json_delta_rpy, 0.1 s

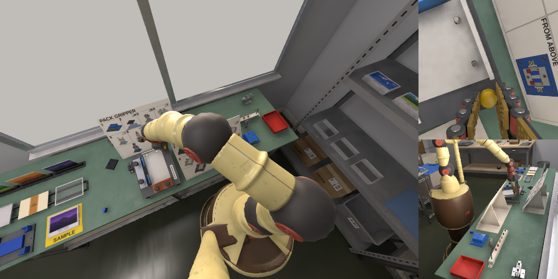R 463 410 120, 20 6 -98, 98 -4 20, 21. Base. Camera 40 188 946, 47 -7 -88, -13 -99 0

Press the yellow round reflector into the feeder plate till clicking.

{"arm": {"position": {"x": -0.1, "y": -0.4, "z": -1.0}, "grip": 0.00}}
